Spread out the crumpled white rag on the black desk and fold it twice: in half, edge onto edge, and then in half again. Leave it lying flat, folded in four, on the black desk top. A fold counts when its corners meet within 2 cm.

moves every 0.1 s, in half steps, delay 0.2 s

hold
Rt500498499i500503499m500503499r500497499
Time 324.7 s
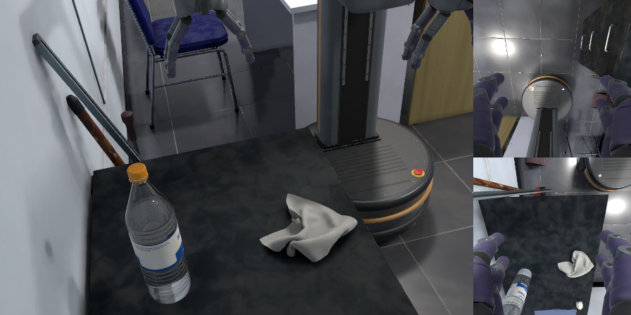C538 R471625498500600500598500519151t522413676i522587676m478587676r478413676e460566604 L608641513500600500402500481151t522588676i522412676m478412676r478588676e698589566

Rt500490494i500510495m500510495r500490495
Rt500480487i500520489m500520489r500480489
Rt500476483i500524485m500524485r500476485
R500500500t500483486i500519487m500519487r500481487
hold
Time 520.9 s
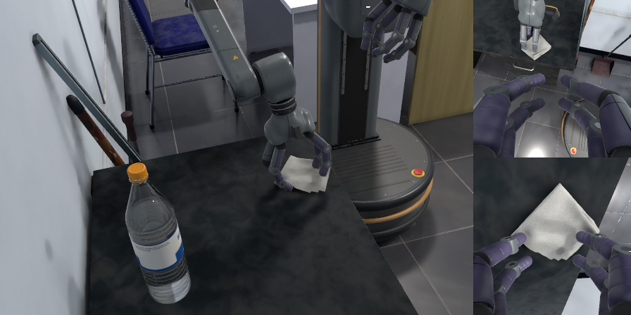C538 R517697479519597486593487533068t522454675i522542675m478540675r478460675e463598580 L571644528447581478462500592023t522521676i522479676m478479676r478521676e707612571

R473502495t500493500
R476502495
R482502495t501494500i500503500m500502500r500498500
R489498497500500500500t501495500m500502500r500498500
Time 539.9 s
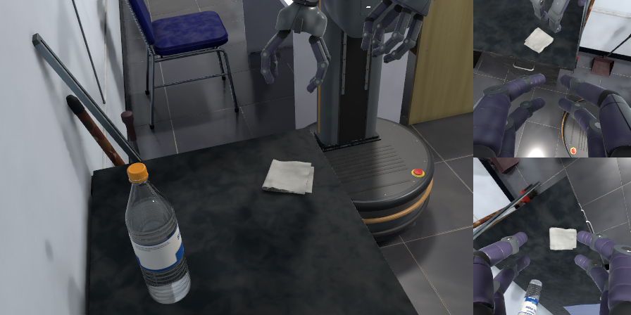C538 R517650513480597485594515470079t522451676i522549676m478549676r478450676e474565609 L571644528446581478462500592023t522521676i522479676m478479676r478521676e707612571

hold
hold
hold
hold
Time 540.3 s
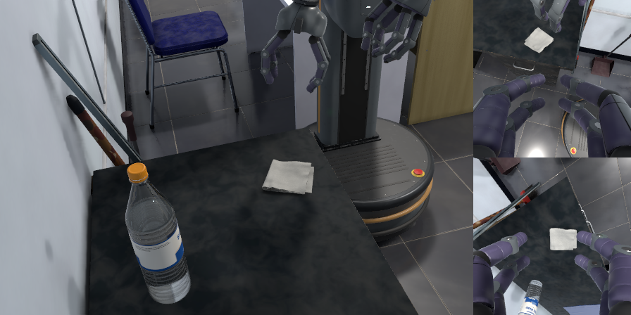C538 R517650513480597486594515470079t522451676i522549676m478549676r478450676e474565609 L571644528447581478462500592023t522521676i522479676m478479676r478521676e707612571

hold
hold
hold
hold
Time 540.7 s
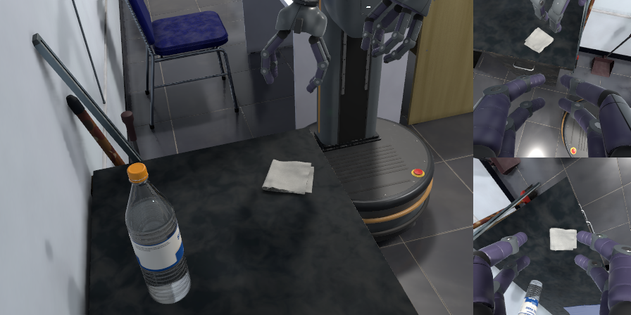C538 R517650513480597486594515470079t522451676i522549676m478549676r478450676e474565609 L571644528447581478462500592023t522521676i522479676m478479676r478521676e707612571

done
